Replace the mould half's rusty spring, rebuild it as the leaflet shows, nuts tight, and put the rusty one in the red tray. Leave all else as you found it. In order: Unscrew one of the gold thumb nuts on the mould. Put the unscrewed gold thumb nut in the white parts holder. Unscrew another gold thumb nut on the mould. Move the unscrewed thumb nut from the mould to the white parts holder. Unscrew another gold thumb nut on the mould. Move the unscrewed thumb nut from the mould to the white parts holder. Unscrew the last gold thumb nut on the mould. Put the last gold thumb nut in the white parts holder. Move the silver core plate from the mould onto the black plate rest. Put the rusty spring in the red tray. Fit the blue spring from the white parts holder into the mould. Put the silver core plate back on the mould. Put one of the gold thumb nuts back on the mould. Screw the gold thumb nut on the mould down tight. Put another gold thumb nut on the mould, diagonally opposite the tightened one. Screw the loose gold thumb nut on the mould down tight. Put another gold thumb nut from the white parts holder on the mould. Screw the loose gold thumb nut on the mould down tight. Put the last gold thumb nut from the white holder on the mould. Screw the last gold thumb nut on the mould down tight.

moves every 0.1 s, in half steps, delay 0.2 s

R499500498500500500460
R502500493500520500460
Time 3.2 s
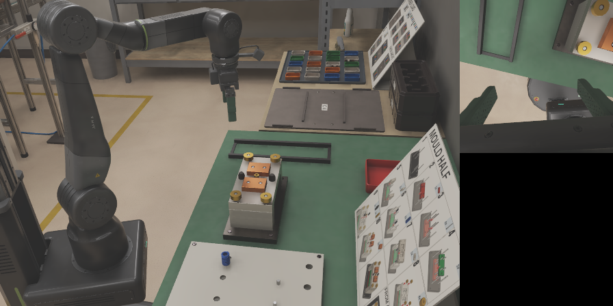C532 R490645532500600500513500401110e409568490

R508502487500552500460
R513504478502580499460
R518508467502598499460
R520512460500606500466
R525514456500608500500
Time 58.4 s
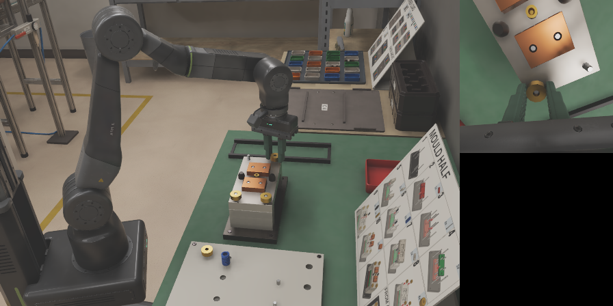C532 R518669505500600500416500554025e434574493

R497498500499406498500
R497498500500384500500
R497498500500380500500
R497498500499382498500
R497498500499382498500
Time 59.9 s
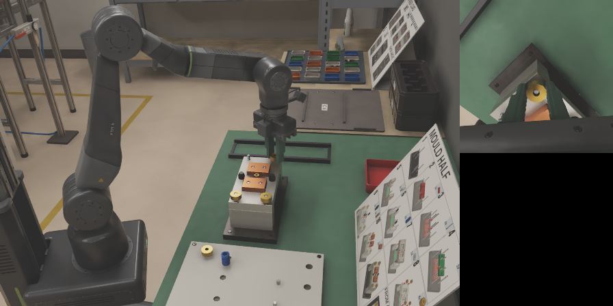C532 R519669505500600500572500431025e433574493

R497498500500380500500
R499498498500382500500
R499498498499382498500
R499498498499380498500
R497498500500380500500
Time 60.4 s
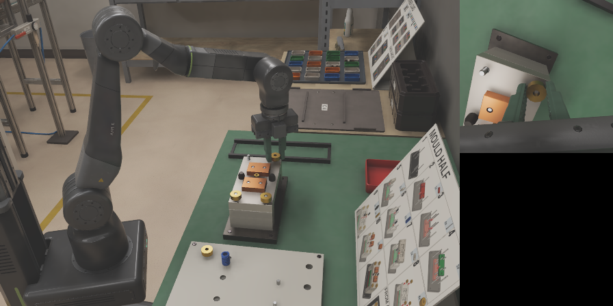C532 R518669505500600500594500535025e434574493

R497498500500382500500
R497498500499382498500
R499498498500390500510
R499498498500430500509
R499498498500474500500
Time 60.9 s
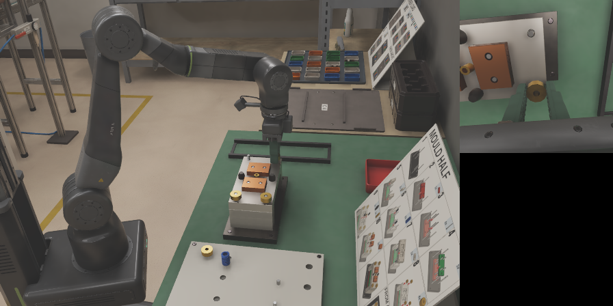C532 R518669505500600500500500600025e434574493

hold
hold
hold
hold
hold
R497498500502550499500
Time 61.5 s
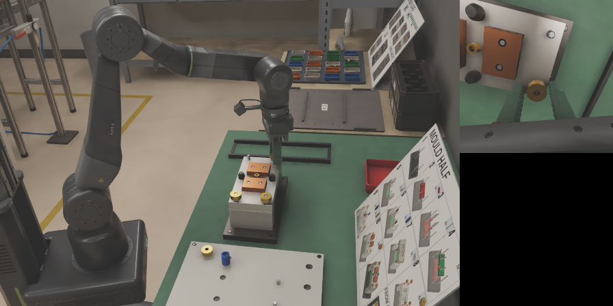C532 R519669505500600500489500599034e434574493

R497498500502600499500
R497498500500618500500
R498500501500618500500
R498500501500618500500
R499498498500618500500
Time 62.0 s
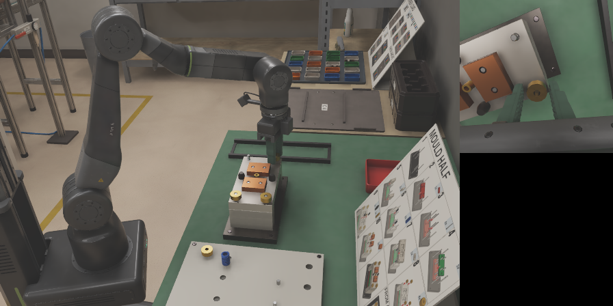C532 R518669505500600500556500583034e434574493

R499498498500620500500
R497498500500620500500
R497500500500618500500
R499500498500618500500
R499498498502620499500
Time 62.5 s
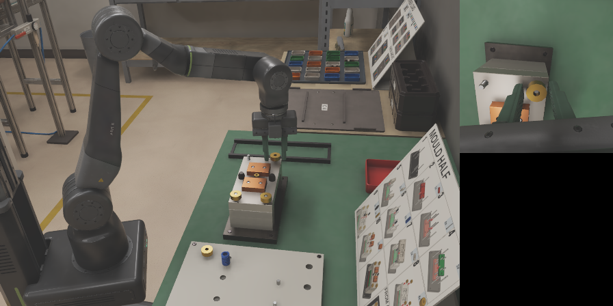C532 R518669505500600500599500486034e434574493

R497498500502620499500
R497498500501618502500
R497500500501618502500
R499500498500618500500
R499498498500618500500
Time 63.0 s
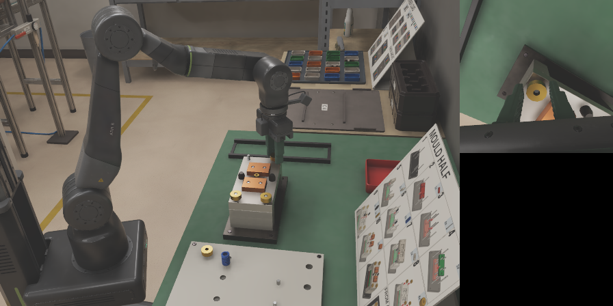C532 R518669505500600500519500402034e434574493

R498498501502620499500
R497498500502620499500
R497498500500618500500
R499498498500618500500
R500500500500620500500
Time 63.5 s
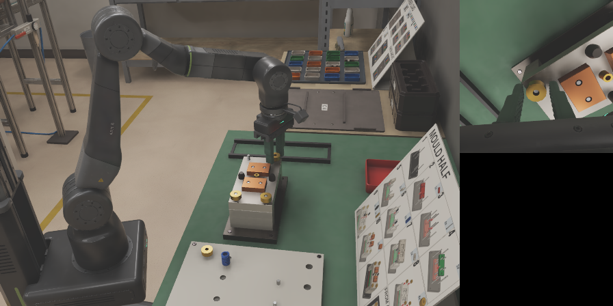C532 R518669505500600500427500432034e433574493

R497498500502620499500
R497498500502618499500
R497498500500610500466
R499500498500570500500
hold
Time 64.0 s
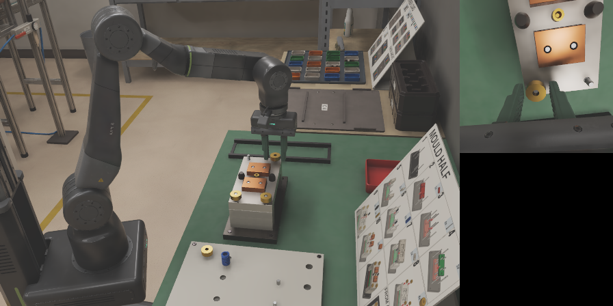C532 R518669505500600500410500544034e434574493

hold
R497498500500492500500
R497498500500450500500
R497498500500404500500
R497498500500384500500
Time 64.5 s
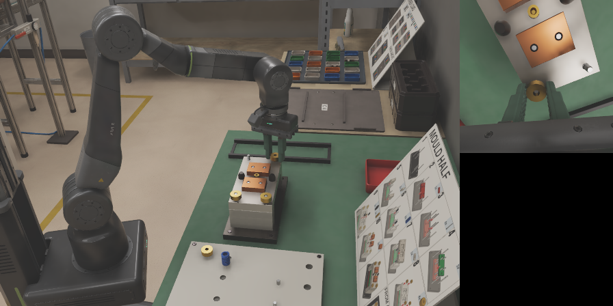C532 R519669505500600500412500548026e434574493

R497498500500382500500
R497498500500382500500
R497498500500382500500
R497498500500382500500
R497498500500380500500
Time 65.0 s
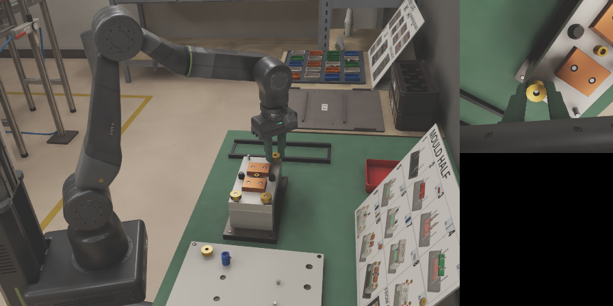C532 R518669505500600500423500436026e434574493

R497498500500380500500
R497498500499382498500
R497498500499382498500
R497498500500380500500
R497498500500380500500
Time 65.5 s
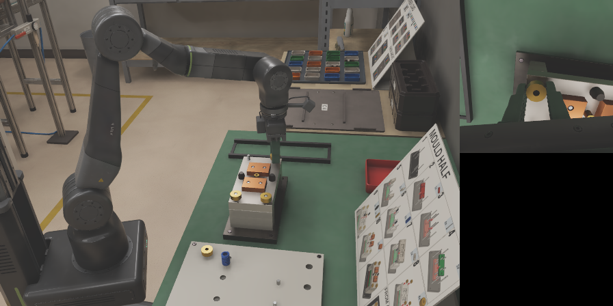C532 R518669505500600500513500401026e433574493

R497498500499382498500
R497496500499382498500
R497496500499380498500
R497496500499380498500
R497494500499382498500
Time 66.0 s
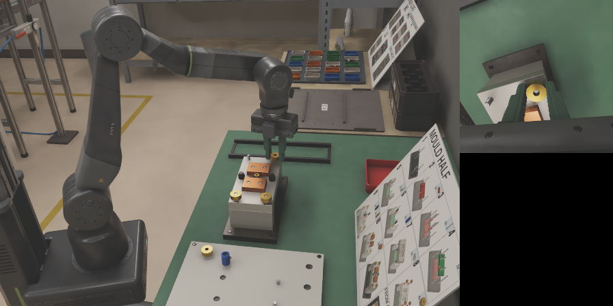C532 R518669505500600500595500469026e433574493

R497494500499382498500
R497494500499380498500
R497494500499380498500
R499494498500382500500
R499496498500382500500
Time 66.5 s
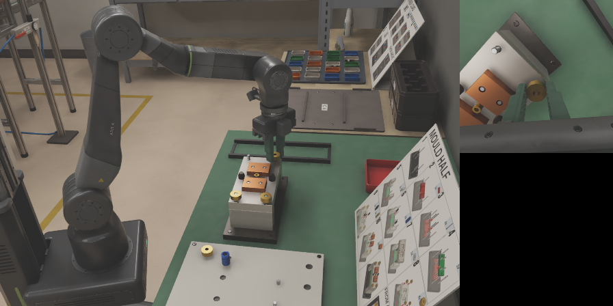C532 R518668505500600500560500580025e433574493

R497498500500390500500
R497498500500430500500
hold
R499498498500496500500
hold
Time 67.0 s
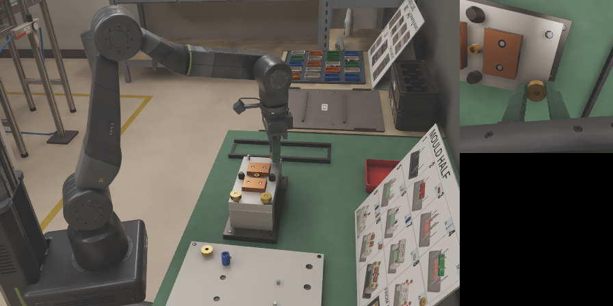C532 R518668505500600500489500599025e433574493

hold
R498486501500532500500
R498472497500568500500
R498466474502590499500
R502466446500602500500
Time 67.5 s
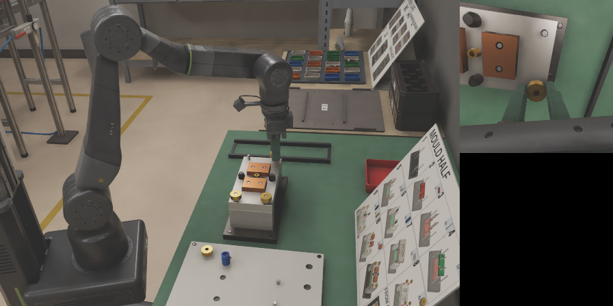C532 R519666505500600500506500600025e433574493

R504476415500608500500
R507488392500610500500
R507500380500610500500
R508506377498610501500
R507516375498610501500
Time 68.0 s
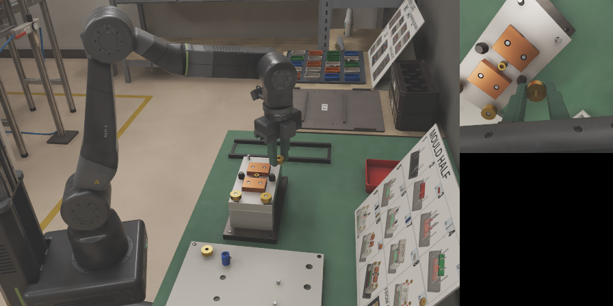C532 R520660481500600501591500541025e432573485

R506522378500610500500
R507532380499608498500
R507540382497608500500
R506554391498610501500
R505566404500610500500
